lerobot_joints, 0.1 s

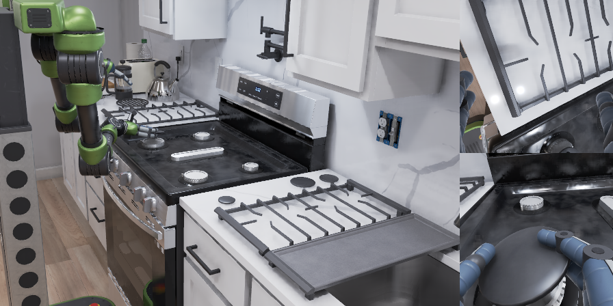R joints -65 15 84 -49 -31 149, 493 287 45, 96 2 -26, 2 -100 2, 48, tips 0 -54 145, 12 10 146, -12 13 147. L joints 64 21 121 59 -100 124, 421 600 181, 43 15 -89, 86 -37 35, 126, tips 0 75 145, 12 -74 147, -12 -74 147. Torso joints 620. Base. Camera -272 -1754 725, 46 82 -34, 88 -48 3
{"right_j1.pos": -65.4, "right_j2.pos": 14.6, "right_j3.pos": 83.6, "right_j4.pos": -49.0, "right_j5.pos": -30.9, "right_j6.pos": 148.9, "right_grip.pos": 38, "right_thumb_x.pos": 0.0, "right_thumb_y.pos": -53.8, "right_thumb_z.pos": 145.3, "right_index_x.pos": 11.5, "right_index_y.pos": 9.6, "right_index_z.pos": 146.0, "right_middle_x.pos": -11.5, "right_middle_y.pos": 13.0, "right_middle_z.pos": 146.6, "left_j1.pos": 63.6, "left_j2.pos": 21.0, "left_j3.pos": 120.7, "left_j4.pos": 59.0, "left_j5.pos": -100.5, "left_j6.pos": 124.2, "left_grip.pos": 100, "left_thumb_x.pos": 0.0, "left_thumb_y.pos": 75.2, "left_thumb_z.pos": 145.4, "left_index_x.pos": 11.5, "left_index_y.pos": -74.1, "left_index_z.pos": 146.5, "left_middle_x.pos": -11.5, "left_middle_y.pos": -74.1, "left_middle_z.pos": 146.5, "t1.pos": 620.4, "forward.pos": 0.0, "left.pos": 0.0, "turn_left.pos": 0.0}

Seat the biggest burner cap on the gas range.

{"right_j1.pos": -65.6, "right_j2.pos": 15.1, "right_j3.pos": 82.2, "right_j4.pos": -49.1, "right_j5.pos": -31.4, "right_j6.pos": 147.9, "right_grip.pos": 38, "right_thumb_x.pos": 0.0, "right_thumb_y.pos": -53.2, "right_thumb_z.pos": 145.6, "right_index_x.pos": 11.5, "right_index_y.pos": 13.5, "right_index_z.pos": 147.2, "right_middle_x.pos": -11.5, "right_middle_y.pos": 8.7, "right_middle_z.pos": 145.0, "left_j1.pos": 63.6, "left_j2.pos": 21.0, "left_j3.pos": 120.7, "left_j4.pos": 59.0, "left_j5.pos": -100.5, "left_j6.pos": 124.2, "left_grip.pos": 100, "left_thumb_x.pos": 0.0, "left_thumb_y.pos": 75.2, "left_thumb_z.pos": 145.4, "left_index_x.pos": 11.5, "left_index_y.pos": -74.1, "left_index_z.pos": 146.5, "left_middle_x.pos": -11.5, "left_middle_y.pos": -74.1, "left_middle_z.pos": 146.5, "t1.pos": 620.5, "forward.pos": 0.1, "left.pos": 0.1, "turn_left.pos": 0.0}
